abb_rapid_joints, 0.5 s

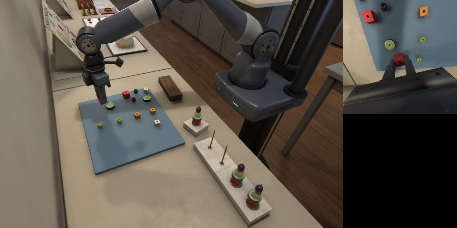R joints 12 63 50 0 67 -24, 656 -128 94, 0 0 -100, -21 98 0, 26. Torso joints 530. Base. Camera 714 554 590, -35 -66 -66, -90 43 5
MoveAbsJ [12.1,63.0,50.2,-0.3,66.8,-24.2], vmax, fine, tool0;
g_MoveTo 25.6;
Set_torso [530.0];
Set_base [0.0,0.0,0.0];

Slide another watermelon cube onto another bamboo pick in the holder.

MoveAbsJ [5.5,52.6,67.8,0.0,59.8,-21.8], vmax, fine, tool0;
g_MoveTo 22.9;
